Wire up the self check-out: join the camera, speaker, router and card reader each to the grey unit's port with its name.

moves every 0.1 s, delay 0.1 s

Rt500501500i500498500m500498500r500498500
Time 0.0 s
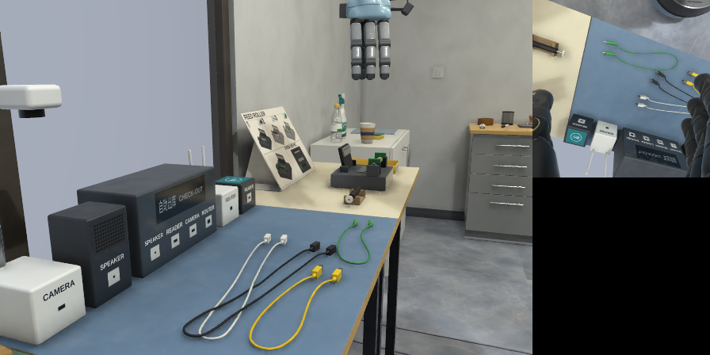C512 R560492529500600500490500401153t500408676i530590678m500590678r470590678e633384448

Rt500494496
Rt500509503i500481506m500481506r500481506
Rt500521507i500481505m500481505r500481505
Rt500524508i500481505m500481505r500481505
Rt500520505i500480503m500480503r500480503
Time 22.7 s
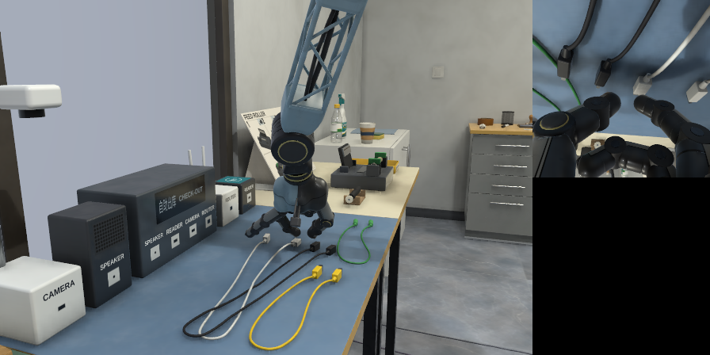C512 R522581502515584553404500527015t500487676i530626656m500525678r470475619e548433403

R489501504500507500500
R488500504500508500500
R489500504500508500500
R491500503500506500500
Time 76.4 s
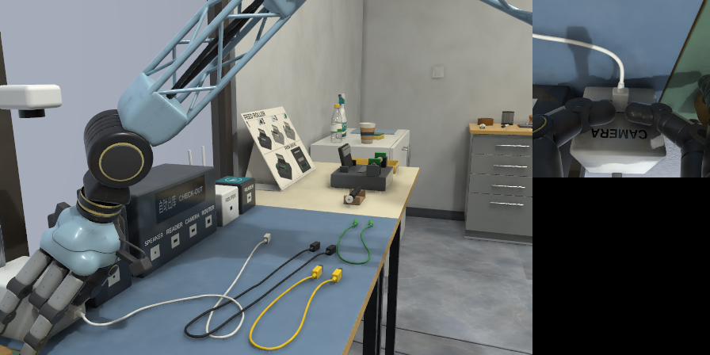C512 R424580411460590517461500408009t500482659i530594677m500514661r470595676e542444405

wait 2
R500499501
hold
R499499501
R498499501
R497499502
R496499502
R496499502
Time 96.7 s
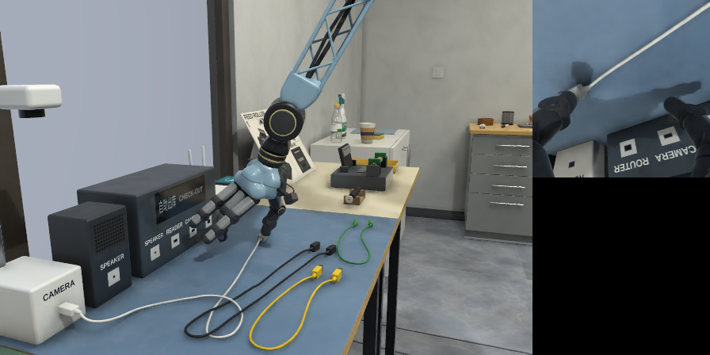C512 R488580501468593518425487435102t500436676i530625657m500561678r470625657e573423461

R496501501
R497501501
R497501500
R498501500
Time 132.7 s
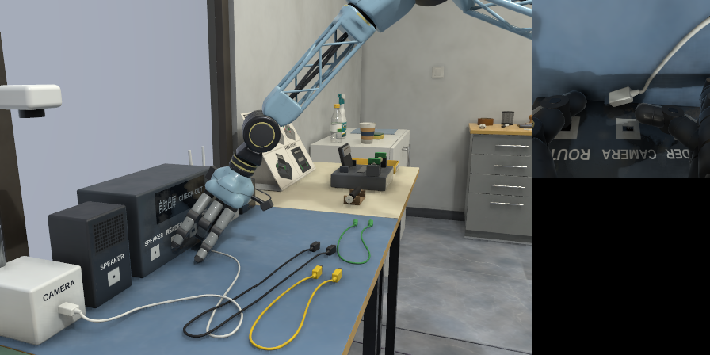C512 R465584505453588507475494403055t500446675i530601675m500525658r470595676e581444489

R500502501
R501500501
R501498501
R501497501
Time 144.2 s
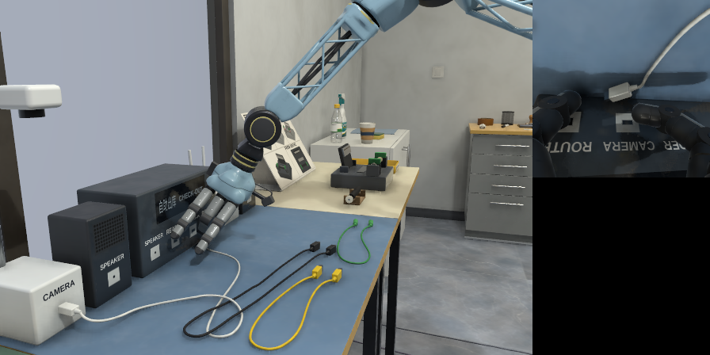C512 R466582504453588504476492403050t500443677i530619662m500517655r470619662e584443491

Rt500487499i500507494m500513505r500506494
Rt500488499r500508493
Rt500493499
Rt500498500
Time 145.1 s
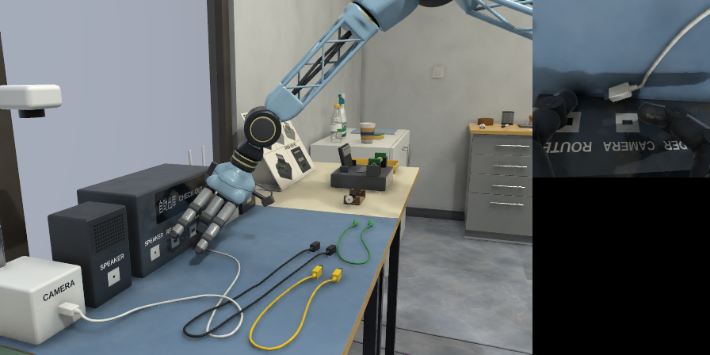C512 R466582504453588504476492403068t500436676i530624657m500528660r470624657e584443491

Rt500507500
Rt500506500
hold
Rt500503500
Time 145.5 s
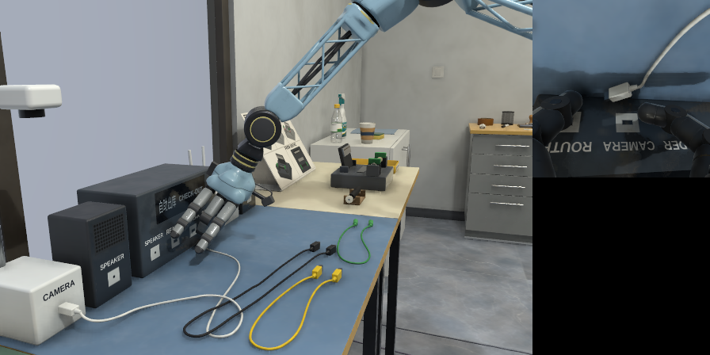C512 R466582504453588504476492403061t500444676i530624657m500528660r470624657e584443491

Rt500501500
hold
Rt500498500
hold
Rt500492500
Ri500498502m500494498r500497502
Rt500500501i500493506m500489496r500493506
Rt500508500m500486494r500493506
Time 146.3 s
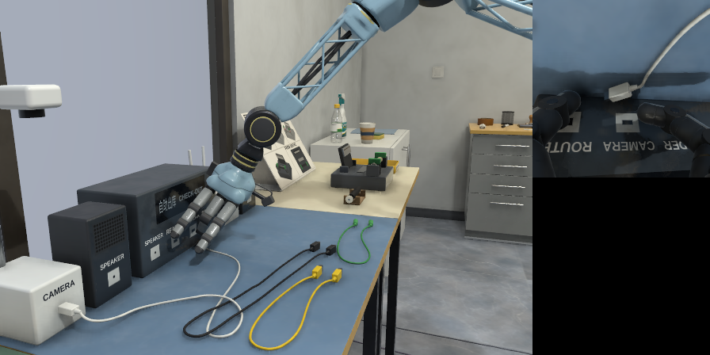C512 R466582504453588504476492403061t500439676i530622659m500523658r470621659e584443491

Ri500492506m500490496r500492506
Rt500508500i500492506m500495498r500492506
Rt500487500i500507494m500513506r500508494
R501499500t500489500m500514506
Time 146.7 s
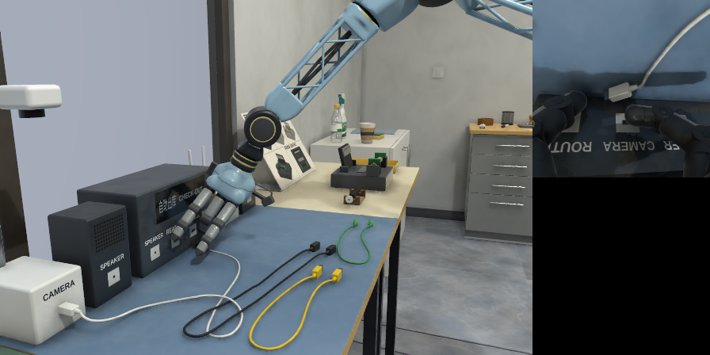C512 R466582504453588504476492403047t500446676i530615665m500516656r470616665e584443491

R503497499t500493499
R504495498t500497499
R505494498t500497499
R504494498t500497500
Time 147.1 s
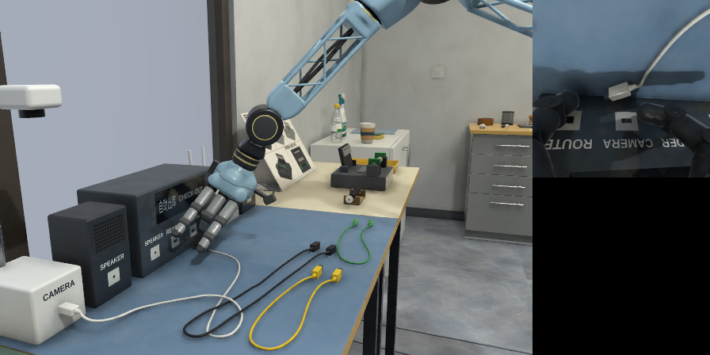C512 R467580504452588504476492403068t500437676i530624657m500527660r470623659e585441491

Rt500501500
Rt500506500
R500500500t500508500
Rt500507500
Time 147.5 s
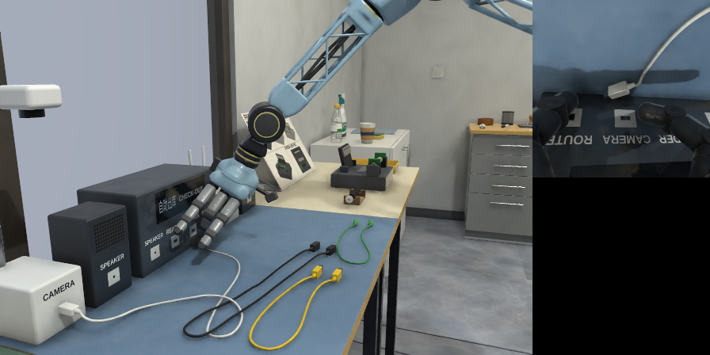C512 R468580504452588504476492403066t500438676i530624657m500528660r470623659e585441491

Rt500506500
hold
Rt500503500
Rt500507500m500512513
Rt500503500m500519516
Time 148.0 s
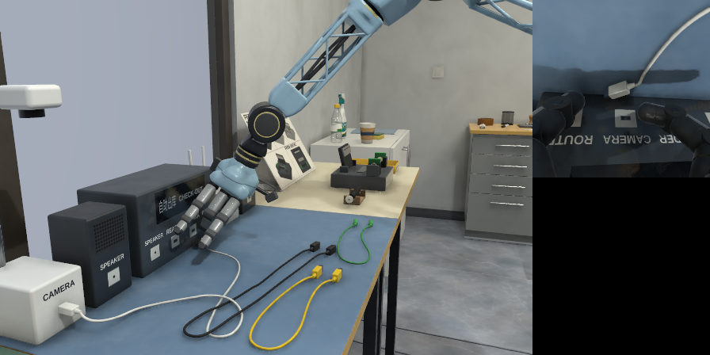C512 R468579504453588504476492403059t500446676i530624657m500528661r470623659e586441491

Rt500498500m500519513
Rt500492500m500518507
Rt500489500m500517503
Rt500488500m500516502
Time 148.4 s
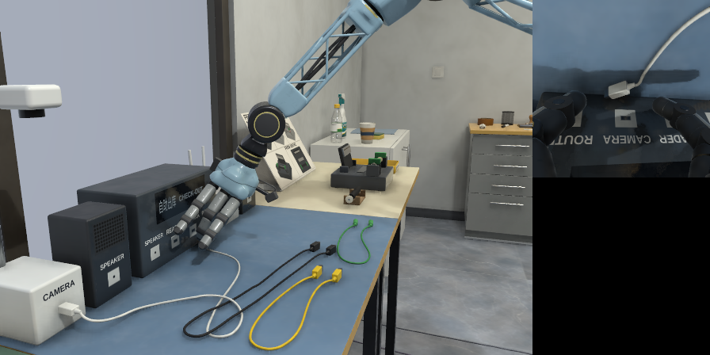C512 R468579504453588504476492403086t500443676i530624657m500552677r470623659e586441491

Rt500488500m500514500
Rt500488500m500512500
Rt500487500m500511500
Rt500487500m500511500
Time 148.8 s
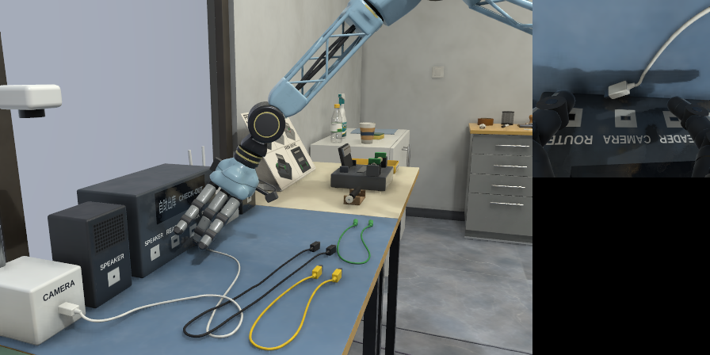C512 R468579504453588504476492403117t500430676i530624657m500570678r470623659e586441491

Rt500488500m500511500
Rt500490500m500511499
Rt500511500m500495500
R499501500t500518500m500489500
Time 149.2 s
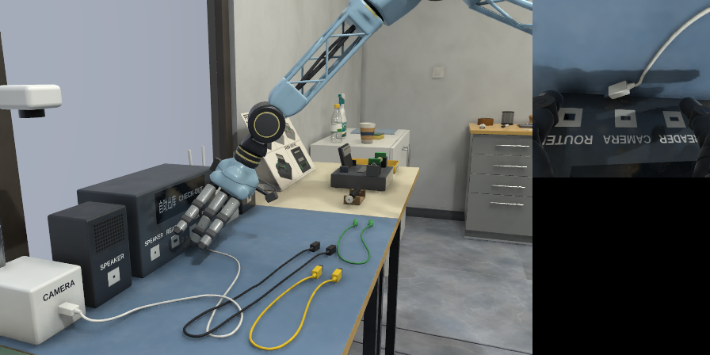C512 R468579504453588504476492403143t500417676i530624657m500583678r470623659e586441491

R498501501t500514499m500489500
R498502501t500506499m500491500
R498501501m500491500
R498502501t500502500m500489500
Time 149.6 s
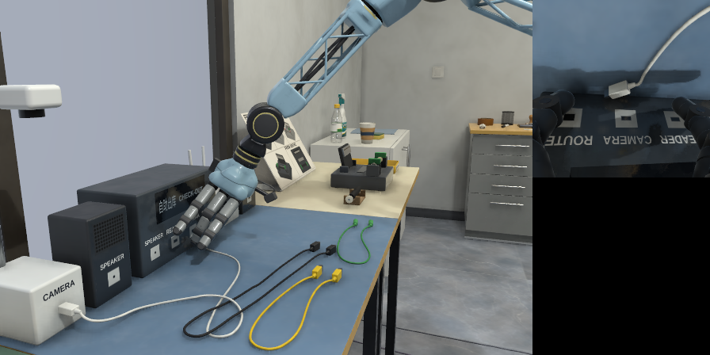C512 R467580504453588504476492403113t500433676i530624657m500569678r470623659e585442491

R497502501t500504500m500489500
R498502501t500507500m500489500
R498501501t500508500m500489500
Rt500508500m500488499
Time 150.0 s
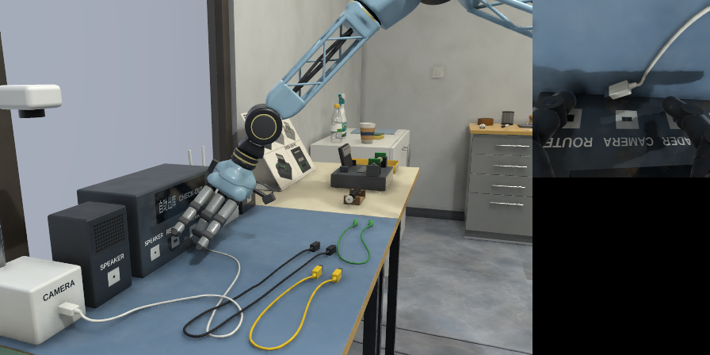C512 R466581504453588504476492403096t500437676i530624657m500556678r470623659e584443491

R500501500t500508500m500488494
Rt500508500m500488489
Rt500508500m500489485
Rt500508498m500490487
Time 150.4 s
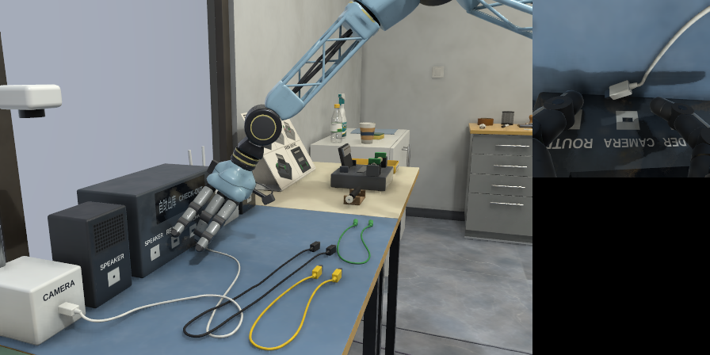C512 R466581505453588504476492403071t500445676i530624657m500540670r470623659e584443491

Rt500509493m500492492
Rt500510488m500497497
Rt500511485m500497500
Rt500511487
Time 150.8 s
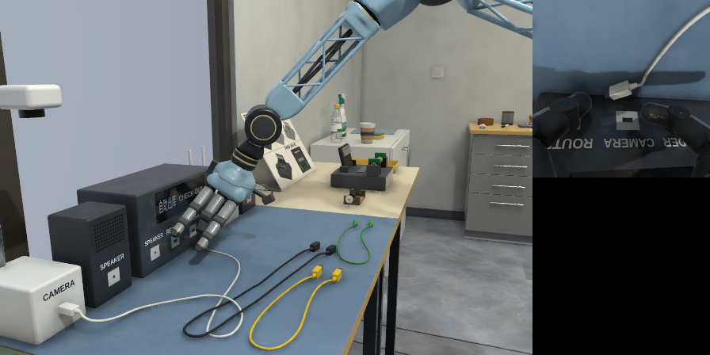C512 R466581505453588504476492403051t500457668i530624657m500531660r470623659e584443491

Rt500508494m500499500
Rt500499504i500499501m500495498r500501499
Rt500495504i500501500m500499500r500502498
Rt500498498
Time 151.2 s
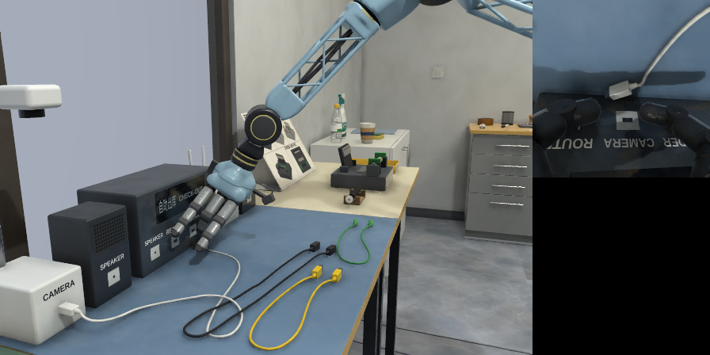C512 R466581505453588504476492403040t500466659i530624657m500529660r470622659e584443491

Rt500503496m500502501
Rt500505496
Rt500504499
Rt500503500
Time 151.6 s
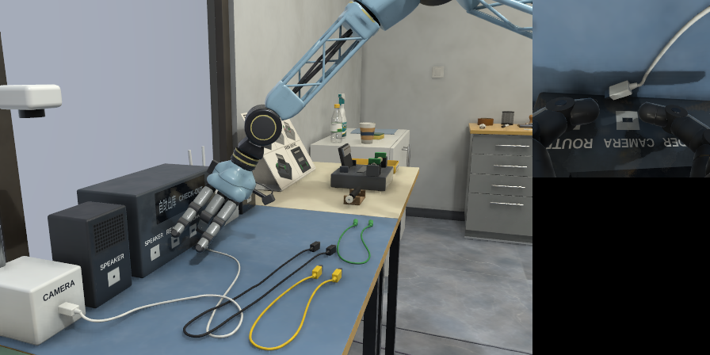C512 R466581505453588504476492403040t500466658i530623659m500529660r470622660e584443491

Rt500502500i500502498r500504496
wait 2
Ri500503497
R500501500r500504496
R500503500500501500500
R499505499
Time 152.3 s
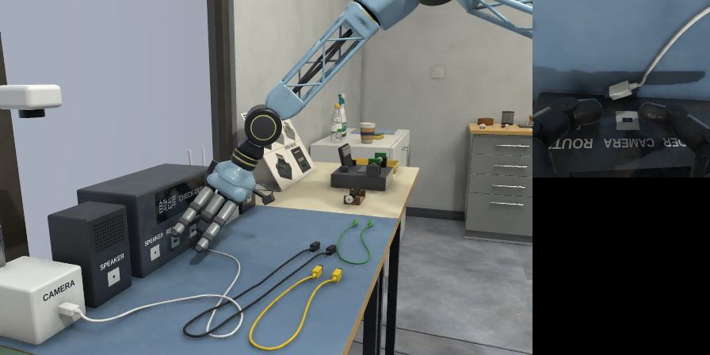C512 R466581505453588504476492403038t500468658i530622659m500529660r470622659e584443491

R499505499500501500500
R499506500500502500500
R500506500
R499506499500502500500
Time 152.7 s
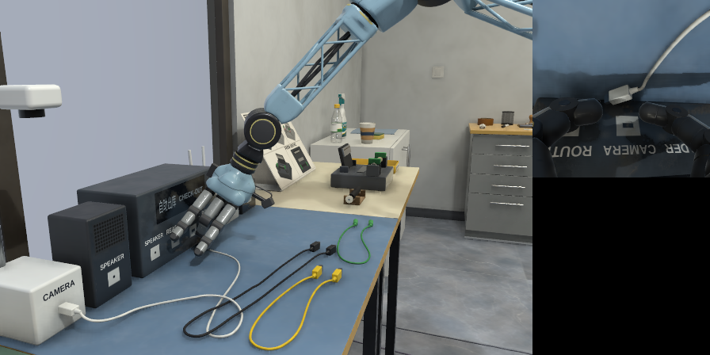C512 R466584505453588505473491404038t500468658i530622659m500529660r470622659e582444490

R499505499
R499504500500502500500
R500504500
hold
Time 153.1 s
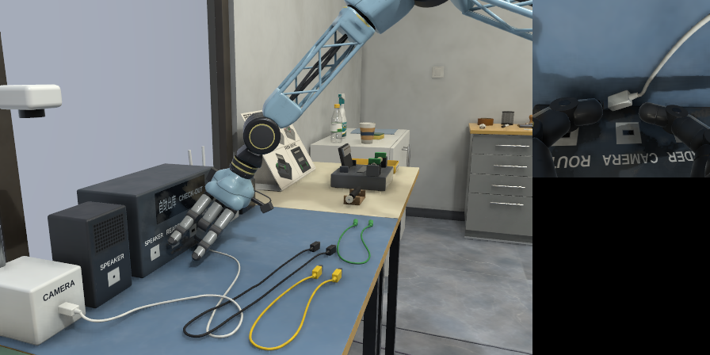C512 R465586504453588506471491405038t500468658i530622659m500529660r470622659e580444488

R499501499
hold
hold
hold
Rt500502500i500502498m500498500r500503497
